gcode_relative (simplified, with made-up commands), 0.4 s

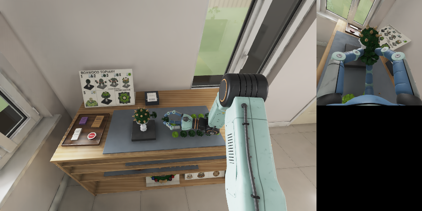R 510 -37 957, 58 81 -11, 81 -58 2, 32, tips 0 -23 146, 21 12 146, -22 13 146. Base. Head -20 42. Camera 52 181 1526, 70 -25 -67, -34 -94 0

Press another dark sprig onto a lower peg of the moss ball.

G91 G1 X-7.0 Y38.8 Z-4.5 A3.6 B-1.3 C-12.8 S16.9
